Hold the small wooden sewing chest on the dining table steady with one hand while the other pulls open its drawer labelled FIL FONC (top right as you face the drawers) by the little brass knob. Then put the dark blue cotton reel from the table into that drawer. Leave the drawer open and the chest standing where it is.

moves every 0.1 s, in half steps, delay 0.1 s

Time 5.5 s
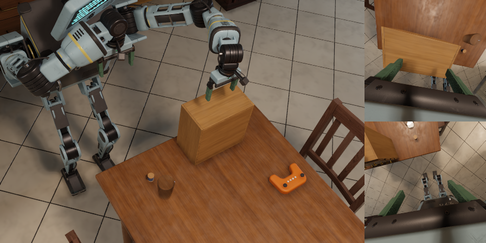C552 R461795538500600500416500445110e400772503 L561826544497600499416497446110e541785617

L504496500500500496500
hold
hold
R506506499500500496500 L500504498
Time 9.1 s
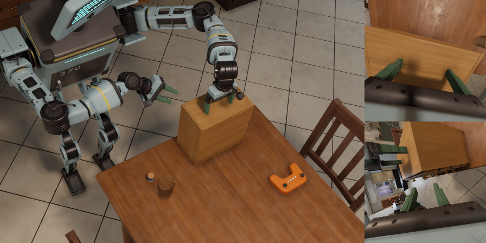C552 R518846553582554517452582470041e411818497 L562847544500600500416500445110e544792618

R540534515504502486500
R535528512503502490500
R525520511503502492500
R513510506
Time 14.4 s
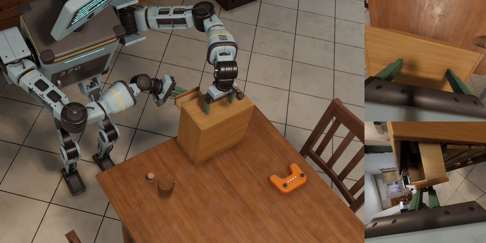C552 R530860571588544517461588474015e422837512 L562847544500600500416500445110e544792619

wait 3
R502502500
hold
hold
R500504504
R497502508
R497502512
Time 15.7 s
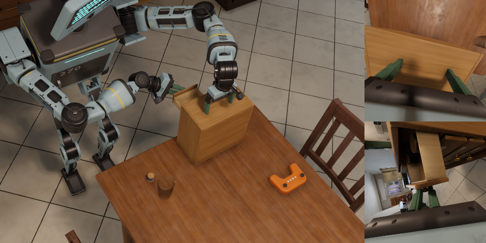C552 R528860574588544517461588474015e423838513 L562847544500600500416500445110e544792619

R495502511
R495502511
R495502509
R497502508
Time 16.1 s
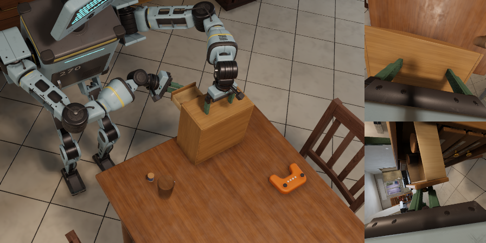C552 R527860576588544517461588474015e423839514 L562847544500600500416500445110e544792619

R497502508
R497502508
hold
R500502504
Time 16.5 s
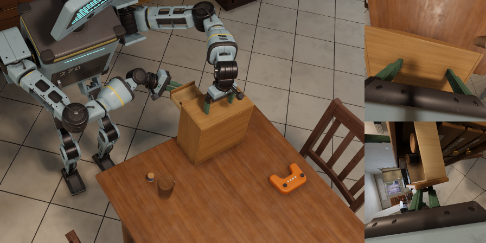C552 R525860578588544517461588474015e423839514 L562847544500600500416500445110e544792619

hold
R500502502
hold
hold
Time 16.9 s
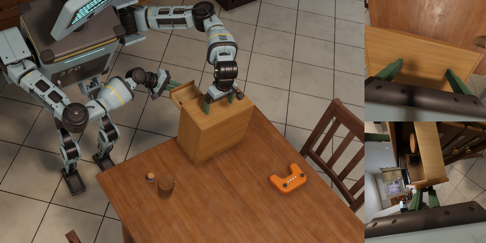C552 R525860578588544517461588474015e423840514 L562847544500600500416500445110e544792619

R502502500500500500520
hold
hold
hold
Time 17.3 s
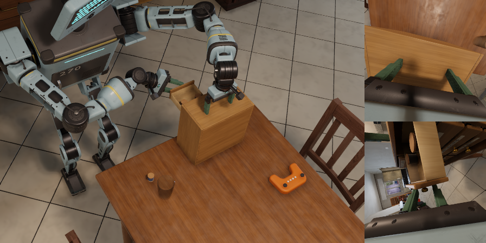C552 R525860579588544517461588474035e423840514 L562847544500600500416500445110e544792619

R500500498
R495498495
R487494494
R477488493
R468482494
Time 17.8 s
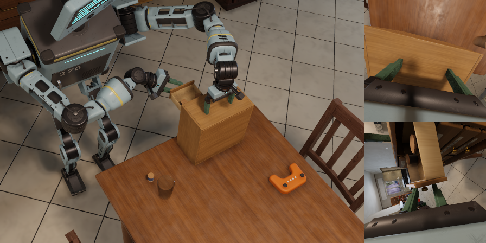C552 R523859578588544517461588474035e421839512 L562847544500600500416500445110e544792619

R464478498
R462478497
R451476490
R438476476e465486459
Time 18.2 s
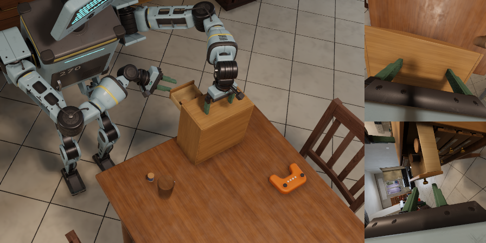C552 R514854577588544517461588474035e417838507 L562847544500600500416500445110e544792618

R434480464e452486450
R435486454e444490449
R436492448e434492448
R436494444
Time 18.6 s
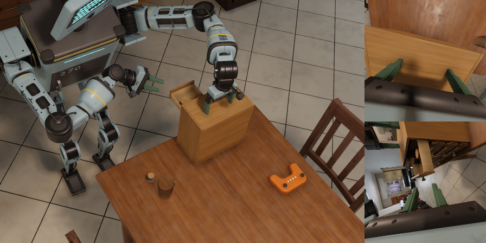C552 R499850568588544517461588474035e405836495 L562847544500600500416500445110e544792619

R435494442
R433494441
R436494444
R438496444
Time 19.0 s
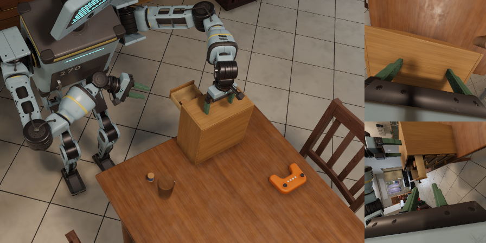C552 R487848557588544517461588474035e392835488 L562847544500600500416500445110e544792619

R442498445e409480469
R444502445
R444504447
R442504447
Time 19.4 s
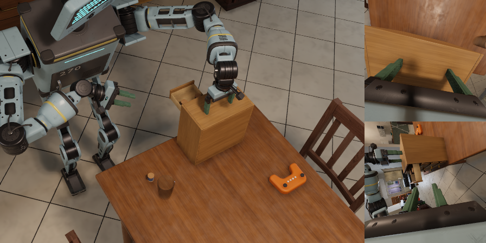C552 R472848544588544517461588474035e366831480 L562847544500600500416500445110e544792619

R439502440
R441498436e389462502
R445498437
R447498439
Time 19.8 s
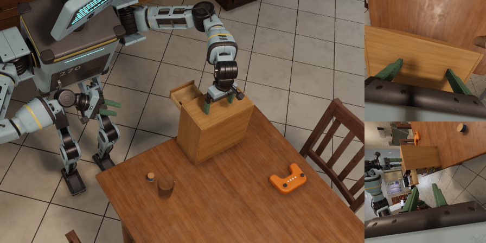C552 R458847530588544517461588474035e342824480 L562847544500600500416500445110e544792619

R447498437
R446498433
R446500435
R445500439e429450538
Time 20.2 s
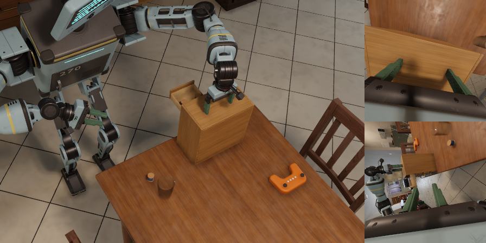C552 R446847516588544517461588474035e321816487 L562847544500600500416500445110e544792619

R451500442e441460535
R458498445e447498534
R463502453e456512529
R468504462
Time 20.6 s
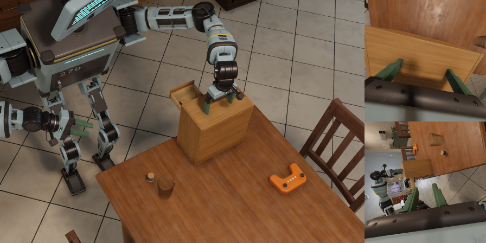C552 R436846504588544516461588474035e309813494 L562847544500600500416500445110e544792619

R481502475
R493498489
hold
hold
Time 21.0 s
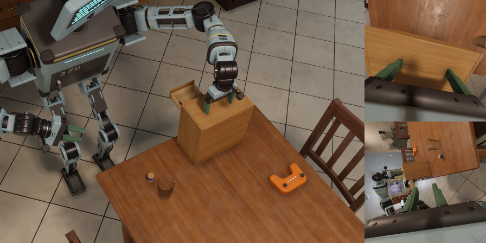C552 R432847499588544517461588474035e307814496 L562847544500600500416500445110e544792618

hold
L500504500
L500494498
L498474498
L496458498500500500497
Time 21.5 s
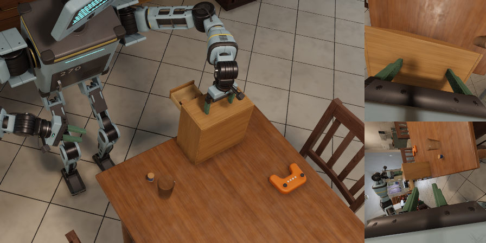C552 R432847499588544517461588474035e307814496 L562845543500600500416500445110e543792618

L487458494500498500500
L477464487498496498494
L465468476497492496500e489474491
L450470468495490495496
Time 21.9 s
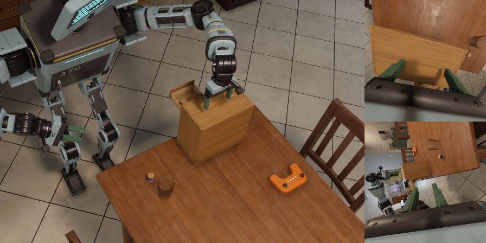C552 R432847499588544517461588474035e307814496 L557836540502600499418501443101e542787617

L436476464495488495500
L428486461495488495495
L429492457493488493500
L429496455493488493495
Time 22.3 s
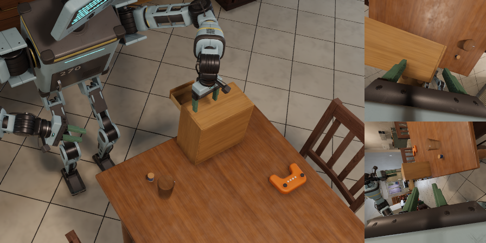C552 R432847499588544517461588474035e307814496 L543832532507600494424502435092e539783612

L431500455495488495500e480480465
L431506457495488495495e477478461
L429514457495488495500
L426520459495490495495
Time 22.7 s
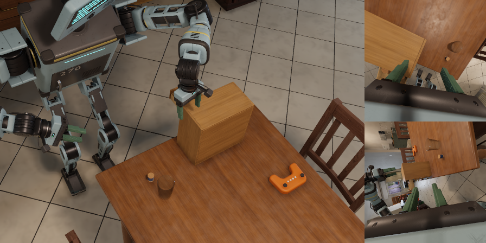C552 R432847499588544517461588474035e307814496 L527833522512599491430502428082e534779602

L428524459495490495500
L432526459493490495496
L436530462493490495500e471494454
L442534467495490495494e469496454
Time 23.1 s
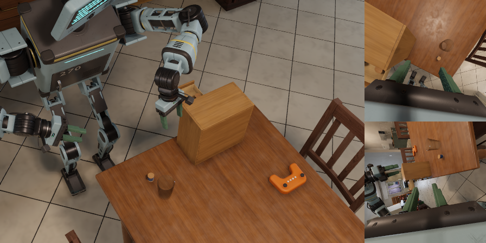C552 R432847499588544517461588474035e307813496 L512839513517598488436501423073e529778592

L447540469496492498500e471502456
L453546470496494498496e475512457
L459552471496494498500
L459562473498496500495
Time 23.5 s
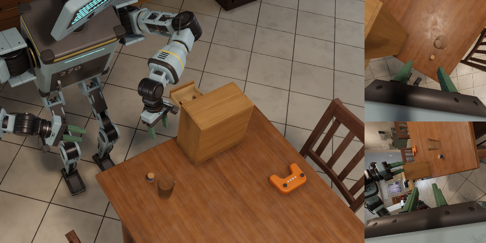C552 R432847499588544517461588474035e307814496 L502848507520597486440501420063e524779584

L463570473498498500500
L467576474498498498497
L476580481
L485582488498498500500e485534472
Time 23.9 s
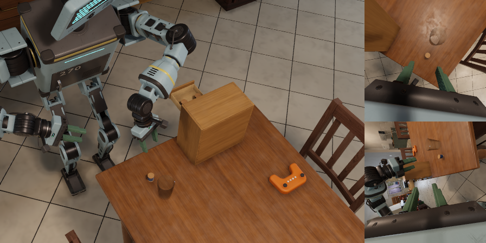C552 R432847499588544517461588474035e307813496 L495864501521597486442501418055e519786574

L495578491e493536479
L501576490e494542481
L505576489
L505576489
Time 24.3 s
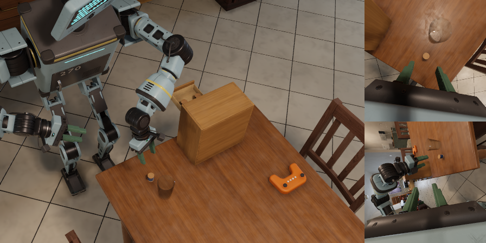C552 R432847499588544517461588474035e307814496 L494884498521597486443500418055e516798568

L503558488
L501544492
L500524496
hold
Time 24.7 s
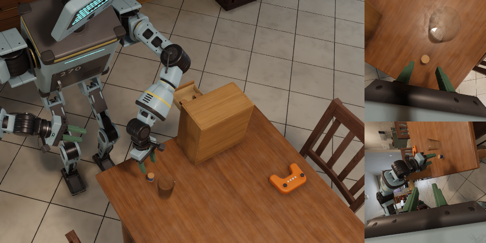C552 R432847499588544517461588474035e307814496 L495893496521597486443500418055e515804565

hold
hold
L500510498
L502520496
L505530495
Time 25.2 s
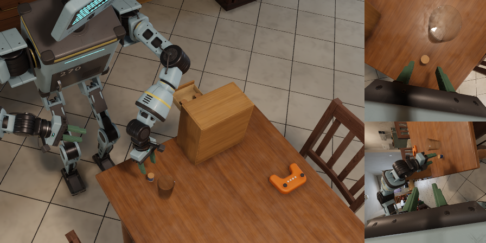C552 R432847499588544517461588474035e307814496 L495894496521597485443500418055e515805565

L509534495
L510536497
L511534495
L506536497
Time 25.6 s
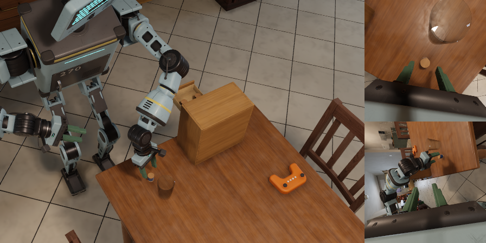C552 R432847499588544517461588474035e307814496 L496901495521597485443500418055e514810564

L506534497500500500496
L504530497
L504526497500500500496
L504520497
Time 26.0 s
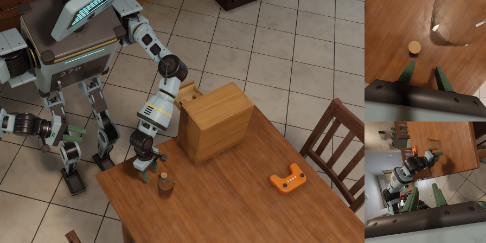C552 R432847499588544517461588474035e307814496 L498909494521597486443500418047e513817563

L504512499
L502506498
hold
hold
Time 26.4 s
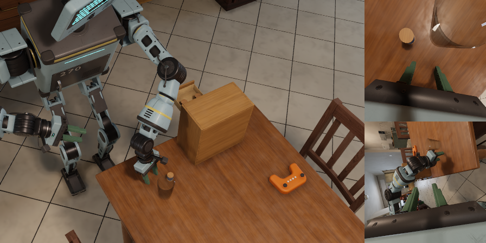C552 R432847499588544517461588474035e307814496 L499912494521597486443500418047e513818563

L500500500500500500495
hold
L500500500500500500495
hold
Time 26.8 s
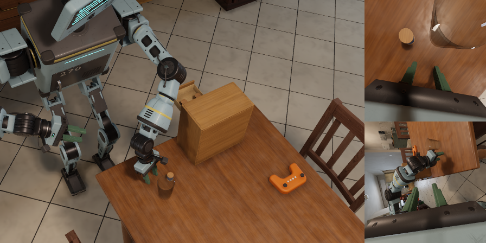C552 R432847499588544517461588474035e307814496 L499912494521597486443500418037e513818562

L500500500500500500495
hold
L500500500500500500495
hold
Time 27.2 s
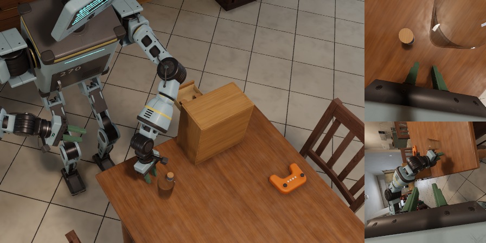C552 R432847499588544517461588474035e307814496 L499912494521597486443500418027e513818562

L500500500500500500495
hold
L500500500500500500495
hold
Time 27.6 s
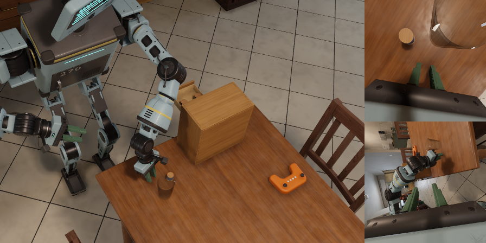C552 R432847499588544517461588474035e307814496 L499912494521597486443500418017e513818562

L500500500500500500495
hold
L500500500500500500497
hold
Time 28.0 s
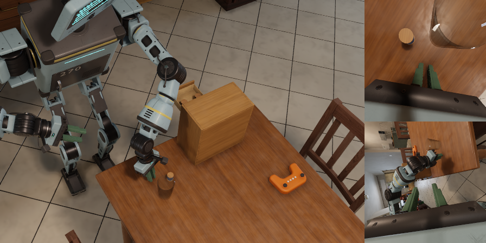C552 R432847499588544517461588474035e307814496 L499912494521597486443500418012e513818562

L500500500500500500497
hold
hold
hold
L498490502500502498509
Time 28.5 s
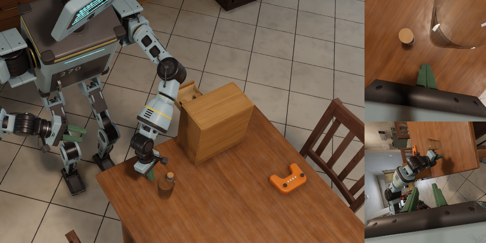C552 R432847499588544517461588474035e307814496 L499912494521597486443500418000e513818562

L497478506498504498519
R500500500 L499468510498504498500
L499466512498506498511e509466507
L501468506499508496500
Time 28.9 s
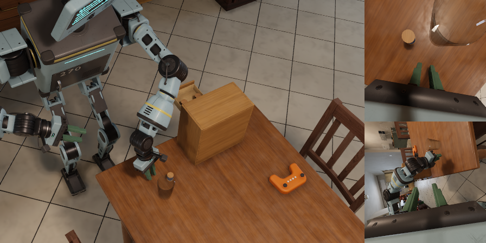C552 R432847499588544517461588474035e307814496 L498907495522596484441500419026e514812564

L506472503499510496509
L513480506499512494500
L521480507499512494506
L523486511499514494500
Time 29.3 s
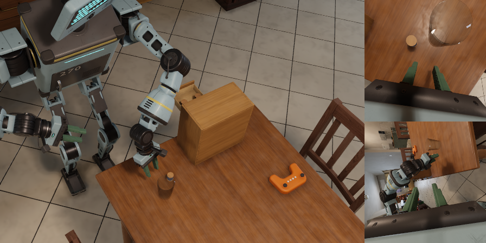C552 R432847499588544517461588474035e307814496 L500901496524595481435502424039e516808565

L527488511499514494500
L527490509499512494500e524498521
L527492507497512494500e527508524
L535496506497512494500
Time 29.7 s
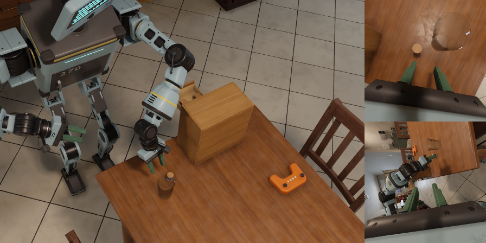C552 R432847499588544517461588474035e307814496 L505898499527594478428504431045e520806569

L542498503499512496500
L538498499499510496500
L528500499499506496500
L514500500
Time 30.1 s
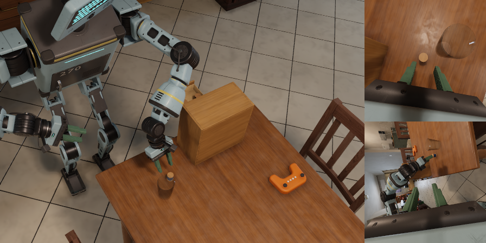C552 R432847499588544517461588474035e307814496 L513898499528592474422506437045e525807574

hold
hold
L500500500
Le491484493
Le480466485
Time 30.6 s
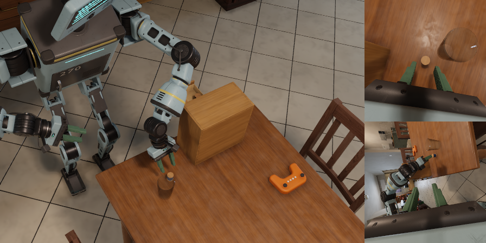C552 R432847499588544517461588474035e307814496 L515898499529592473422506438045e525805574

Le472460480
Le470462480
L500500500e468460482
L500500500e474472485
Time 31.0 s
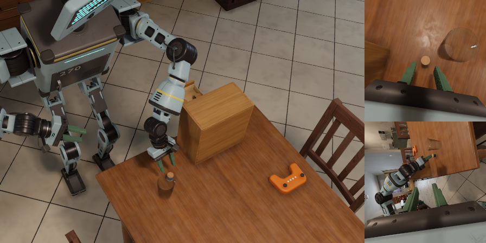C552 R432847499588544517461588474035e307814496 L515898499529592473422506438045e520799571

Le489488495
hold
hold
hold
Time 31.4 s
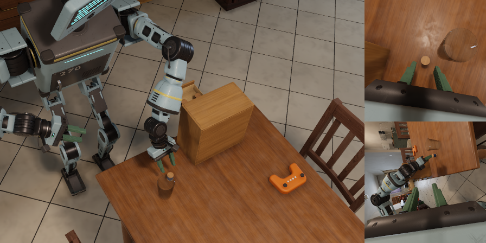C552 R432847499588544517461588474035e307814496 L515898499529592473422506438045e517795569

hold
L500506498
L502514496e508516503
L504520497e512530501
L505522495e510530501
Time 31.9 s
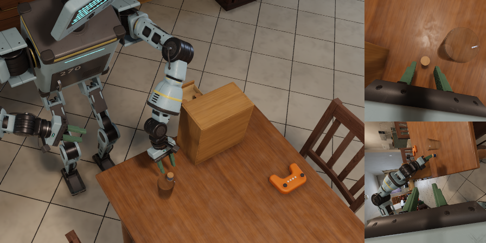C552 R432847499588544517461588474035e307814496 L515900499529592473422506438045e518799569

L507524493e512534503
L507528495e514542504
L509526493e510536503
L509524493500502500497e506532501
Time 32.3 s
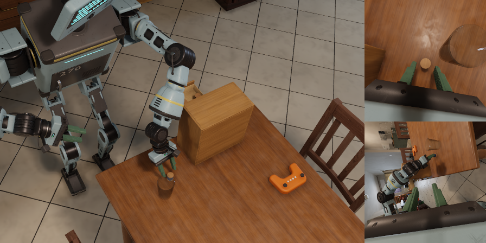C552 R432847499588544517461588474035e307814496 L517905497529592473422506438045e520807569

L507522493e504530500
L505520495500500500496e504528502
L503516494e504526502
L502512496e504520502
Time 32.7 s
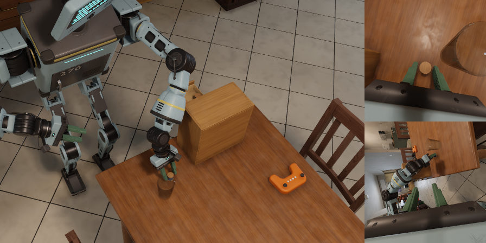C552 R432847499588544517461588474035e307814496 L518909496529592473422507438038e521812569

L502506498
hold
hold
hold
L500500496500500500497
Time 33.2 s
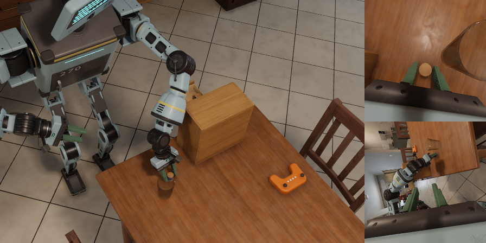C552 R432847499588544517461588474035e307814496 L519911496529592473422507438038e521814570

L503500492500500500487e502512502
hold
hold
hold
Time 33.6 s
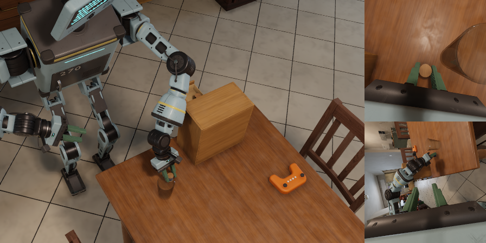C552 R432847499588544517461588474035e307814496 L519911495529592473422507438027e522816570

L498494502500500500497
L494486501e509500509
L492476503e514500514
L491470507
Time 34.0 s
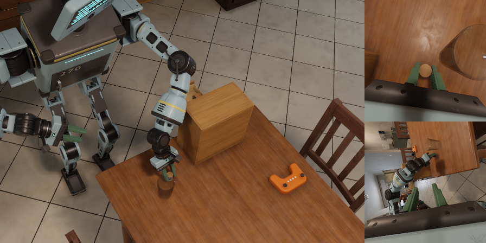C552 R432847499588544517461588474035e307814496 L518909495529592473422506438027e522816571

L489460505
L485456504
L489460507
L491468507
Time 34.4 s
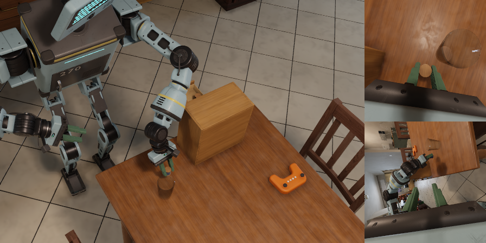C552 R432847499588544517461588474035e307814496 L516900496529592473422506438027e524811573

L495482505
hold
hold
hold
L498488500
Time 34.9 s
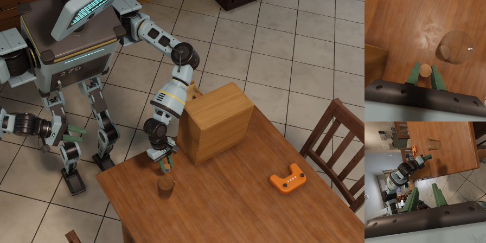C552 R432847499588544517461588474035e307814496 L515897497529592473422507438027e525808574

L496472501
L495456507
L495448511500502502500
L493444511
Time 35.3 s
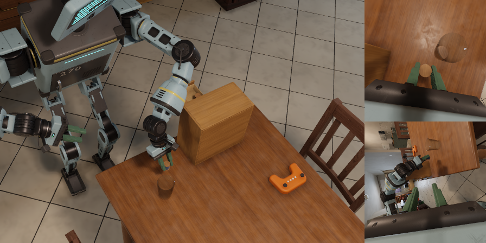C552 R432847499588544517461588474035e307814496 L514890498529592473421506438027e527803577

L490446515500502502500
L488448515
L490448517
L490448519500502500500
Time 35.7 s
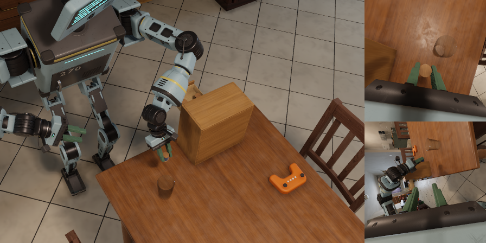C552 R432847499588544517461588474035e307814496 L511878501527592472420505440027e529796581

L490448519e507464525
L489448521500502502500e504466521
L489446521e505466525
L493446523e505466527
